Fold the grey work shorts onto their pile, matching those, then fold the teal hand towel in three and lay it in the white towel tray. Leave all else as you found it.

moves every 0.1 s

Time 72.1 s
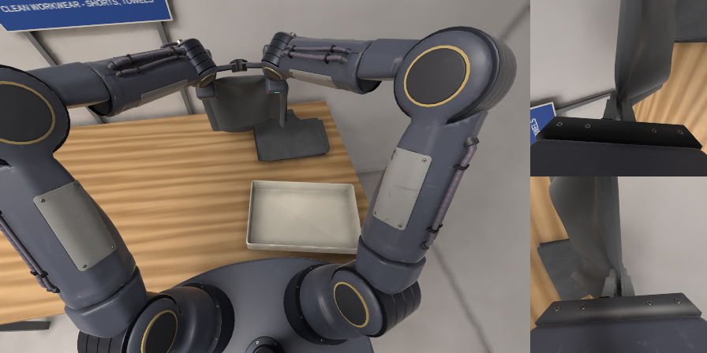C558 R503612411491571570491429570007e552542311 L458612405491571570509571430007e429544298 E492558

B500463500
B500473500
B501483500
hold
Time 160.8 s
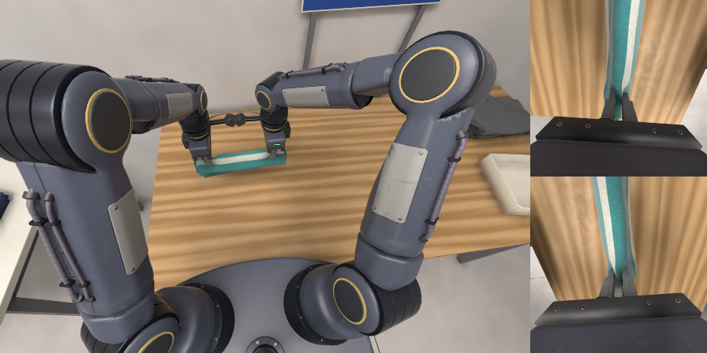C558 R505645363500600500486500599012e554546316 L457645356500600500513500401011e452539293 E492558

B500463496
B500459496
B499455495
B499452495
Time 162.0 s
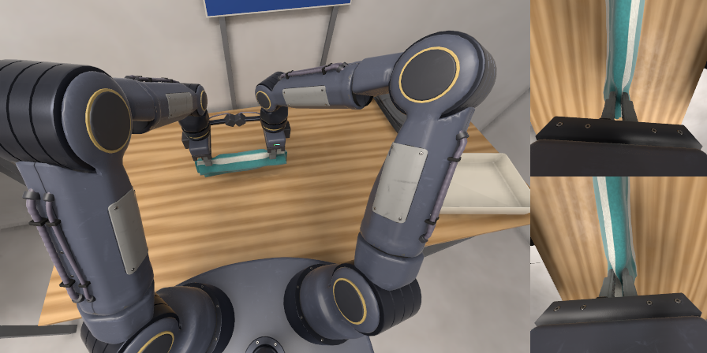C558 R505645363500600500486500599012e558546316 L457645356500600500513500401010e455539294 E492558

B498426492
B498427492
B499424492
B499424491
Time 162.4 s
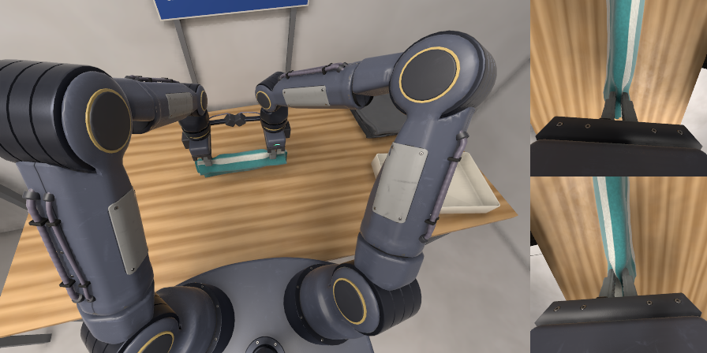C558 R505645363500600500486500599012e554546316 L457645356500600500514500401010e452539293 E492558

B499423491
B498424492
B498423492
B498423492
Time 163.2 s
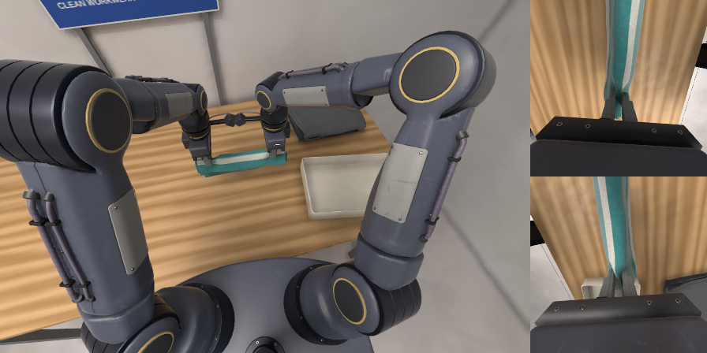C558 R505645363500600500486500599012e554546316 L457645356500600500514500401010e452539293 E492558

B498432492
B499434493
B499436493
B499437493
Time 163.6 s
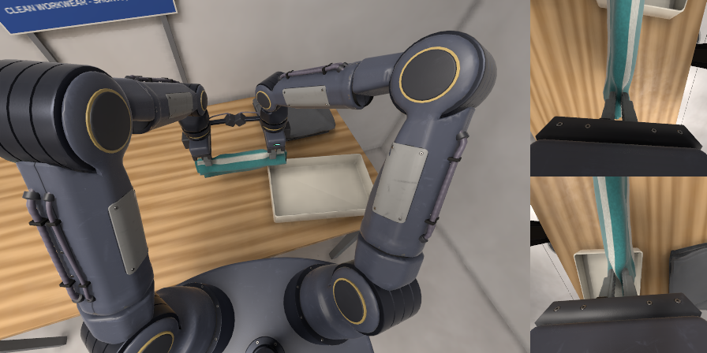C558 R505645363500600500486500599012e554546316 L457645356500600500514500401010e452539293 E492558

B499441494
B499445494
B499447494
B499452495
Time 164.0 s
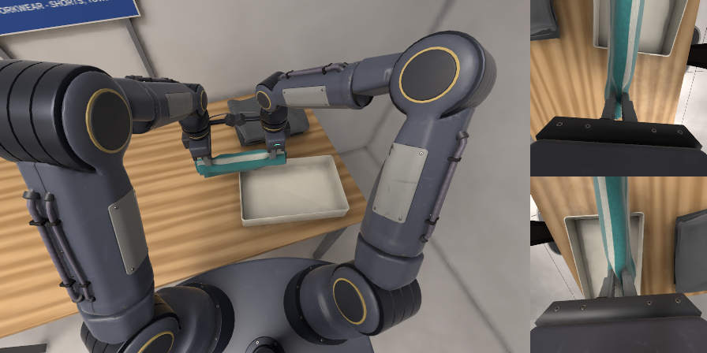C558 R505645363500600500486500599012e553546316 L457645356500600500514500401010e451539293 E492558

B499455496
B499459496
B500463496
B500467496
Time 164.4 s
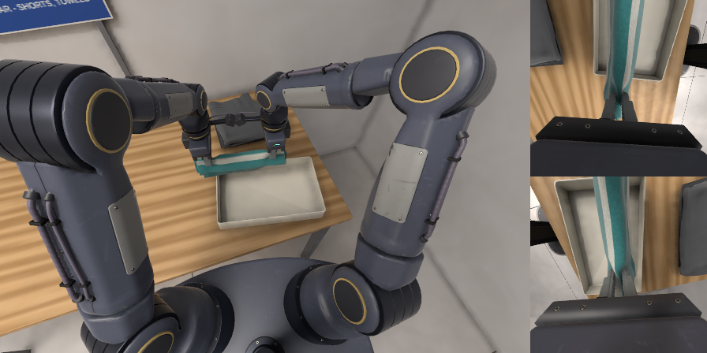C558 R505645363500600500486500599012e553546316 L457645356500600500514500401010e451539293 E492558

B500471497
B499477497
B500482498
B500486498
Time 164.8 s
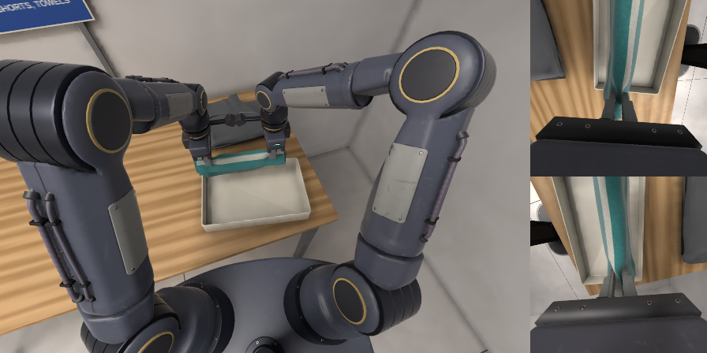C558 R505645363500600500486500599012e553546316 L457645356500600500514500401010e451539293 E492558

B500490499
hold
hold
hold
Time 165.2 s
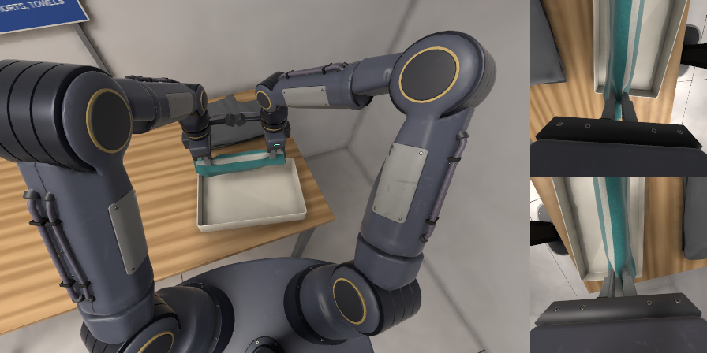C558 R504645363500600500486500599012e553546316 L457645356500600500514500401010e451539293 E492558

R499499499500500500500 L499499499500500500500
hold
hold
hold
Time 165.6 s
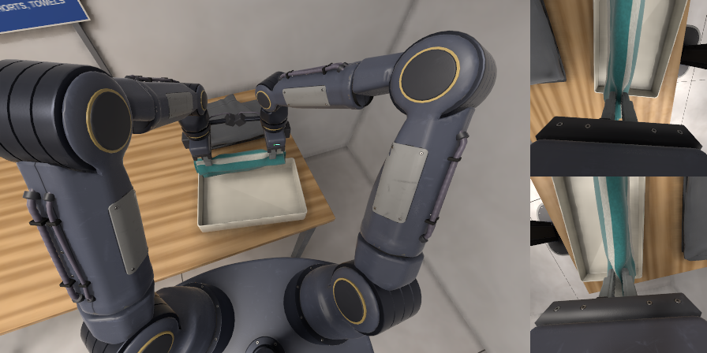C558 R505645363500600500486500599012e554546316 L457645356500600500514500401010e452539293 E492558

hold
R501501500 L500501500
R502503501501500500500 L501504501501501500500
R502507503502501500500 L502507503502500500500
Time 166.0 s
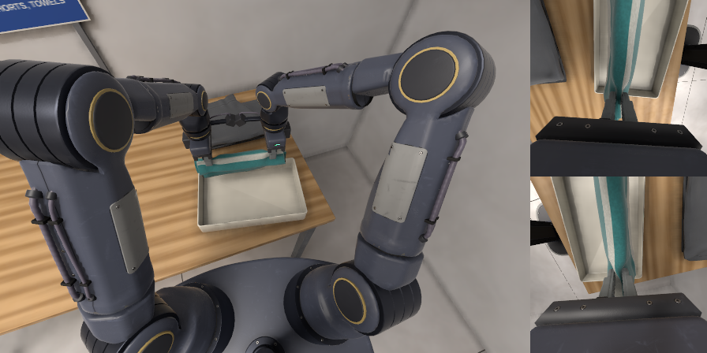C558 R505646363499600501485499599012e554546317 L457646357500600501514501401010e452540294 E492558

R502510504502501500500 L503510504502500500500
R503513505502500500500 L503513505503501501500
R503515507503500500500 L503515506503501501500
R503515506504501500500 L504515505503500500500
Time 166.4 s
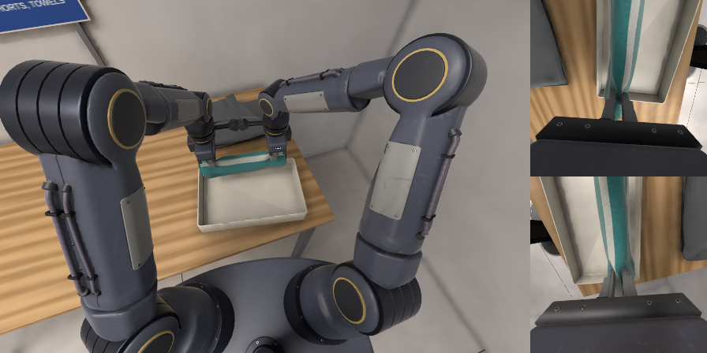C558 R506652366499600504485496599012e553548319 L458652359499600504514504401010e454542297 E492558

R503515505504501500500 L504515505504500500500
R503514504503500500500 L503514504504501501500
R502515503503500501500 L502514503504501501500
R501515503504500501500 L502515503504500500500
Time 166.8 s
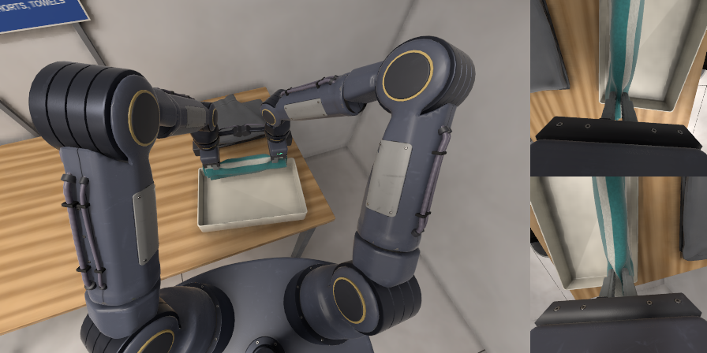C558 R507657368499600508486492599012e552550321 L460658361499600508513508401010e456545300 E492558

R501515502 L501515502504500500500
R501514501503501500500 L501515501503500501500
R501514500504501500500 L501515500503500501500
R500514499 L500514499503500500500
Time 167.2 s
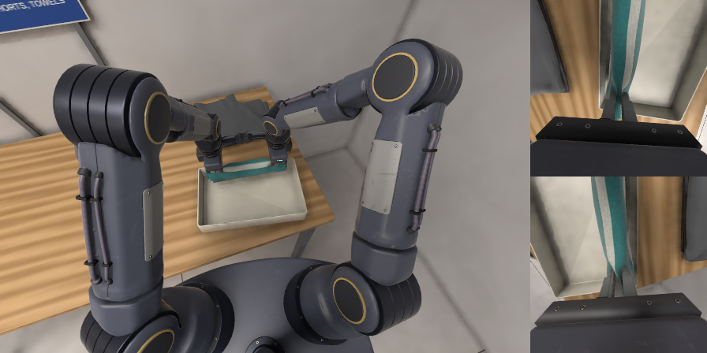C558 R508665369499599513486487598012e550552323 L460665362498599513514513402010e458548303 E492558

R500515499502500501500 L499515498
R500515498 L500515498502500500500
R501515497501500500500 L501515498
R500513497 L500513497
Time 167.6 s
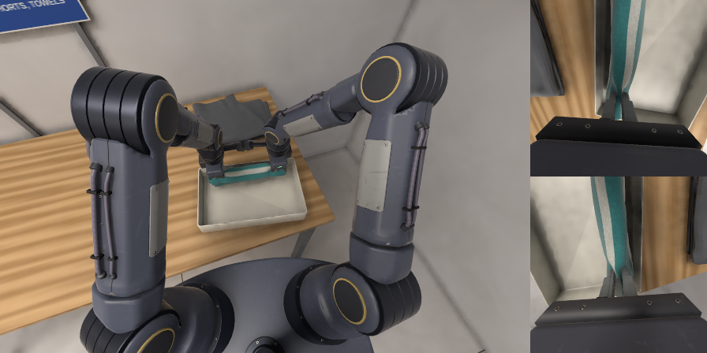C558 R508671368498599514486486598012e547554326 L461671362498599515514515402010e459550307 E492558

R500512496499500500500 L500512495499500500500
R501512493498500500500 L500512492498500500500
R502511491498500499500 L501511491498501500500
R502511488498500499500 L502511488497501499500
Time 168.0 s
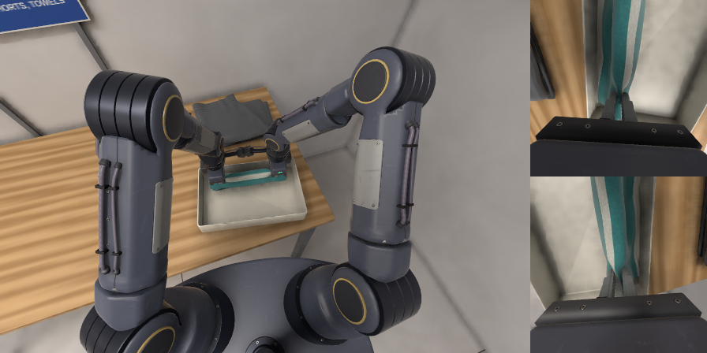C558 R508677366498599512486488598012e546557328 L461677359498599512514512402010e459553309 E492558

R502510487497500500500 L502510487497500499500e503505505
R502510486497501500500 L501510487497500500500e504505504
R502510486497501499500 L502509487497500500500e502505504
R501509487497500499500 L501509487497500500500e500506505
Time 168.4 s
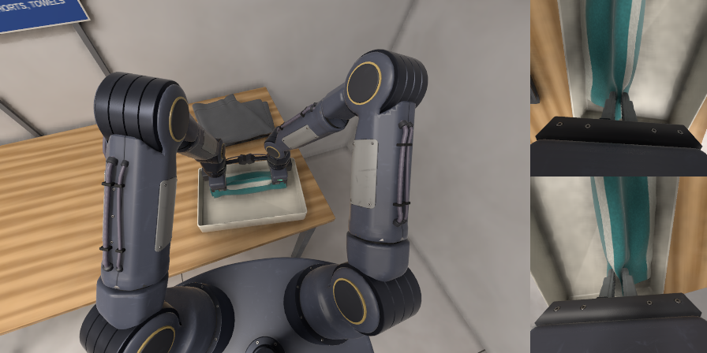C558 R509682361499600508487492599012e544559329 L462682354499600508514508401010e460555311 E492558

R501508488496500499500 L501509488497500499500e500505505
R502508489496500500500 L501508488497500499500e499506505
R502508489497500500500 L502507489496500499500
R502507489497500499500 L502507489
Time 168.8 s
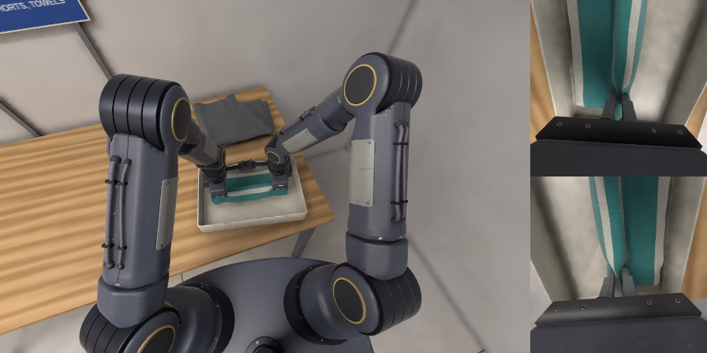C558 R509685357499600503486497599012e544561331 L462685350500600504514504401010e460557313 E492558

R501505491497500499500 L501506491497500500500
R500504493 L500504492
R500502495 L500502495
R500500497499500500500
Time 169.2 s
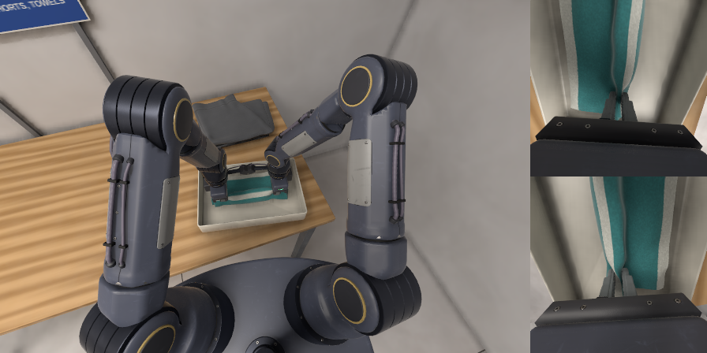C558 R509688354500600500486500599012e544562332 L463688347500600501514501401010e460558313 E492558

R501500498
hold
hold
R500499499500500499509 L500501498499500500514
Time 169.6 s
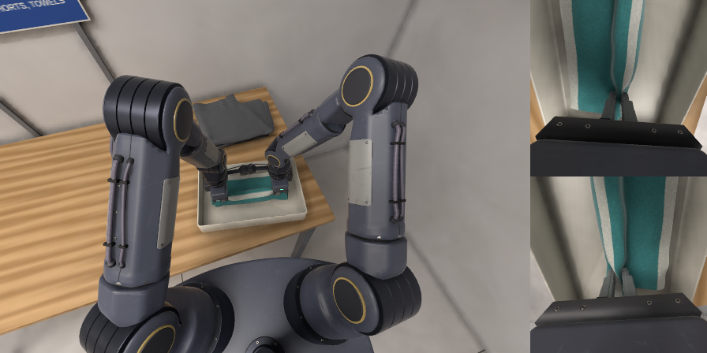C558 R510688353500600500486500599012e544562332 L463688347500600501514501401010e460558313 E492558

R501500499500500499515 L500501498499500500506
R501500498500500500504 L500501498
R502500498500500500512 L500502498498500500514
R502500497 L501502496
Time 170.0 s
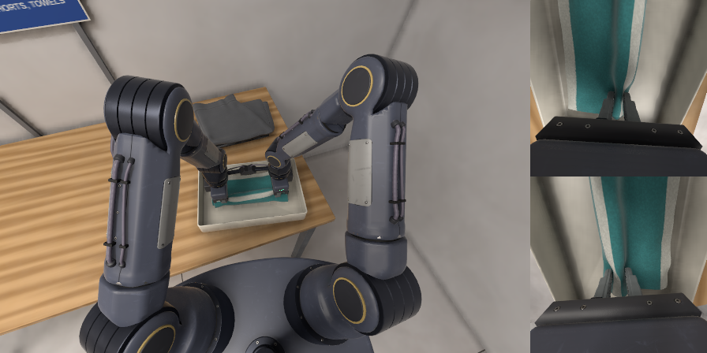C558 R510688353500600500486500599023e544562332 L463688347500600500514500401017e460558314 E492558

R501500497500500500505 L501501497499500499516
R500500497 L501501496
R500499496500500500509 L500501495500500500517
R501499495 L501500495
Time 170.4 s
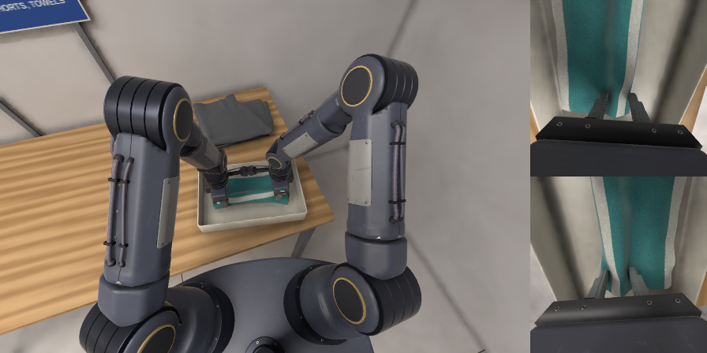C558 R510688352500600500486500599041e544561331 L463689345500600499514499401041e460558314 E492558

R501499495500500500508 L501499495500500500509
R501500495 L501500495
R500500494500500500508 L500500494500500500508
R500500493 L500500493
